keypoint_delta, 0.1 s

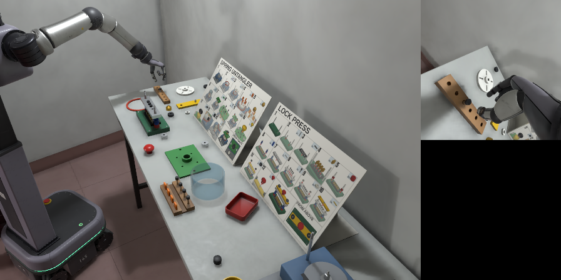R -272 796 1713, 8 98 -20, 92 1 40, 15, tips 13 20 104, 13 59 106, 5 36 62, -8 34 55. Base. Camera 887, -1 57 82, 100 2 0

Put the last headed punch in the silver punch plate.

R500518502505501503496500499t500499500i500500499m500500500r500500499 B500500500
